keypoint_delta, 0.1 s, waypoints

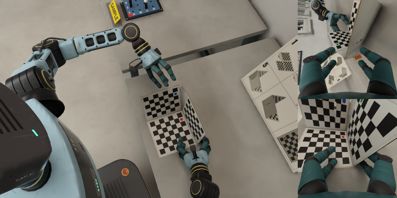R 125 901 239, -6 52 85, 96 -21 19, 58, tips 19 -37 131, 19 37 131, -19 36 131, -19 -35 131. L 30 796 444, 56 50 -66, -32 87 38, 57, tips 18 37 131, 19 -37 131, -19 -37 131, -19 37 131. Base. Camera 938, -4 91 42, 100 4 0

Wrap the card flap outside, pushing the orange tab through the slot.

R500508501508501503499500500t500500500i500498501m500501500r500496501 L501501502498505502501498498t501501500i500500500m500500500r500500500 B501500500
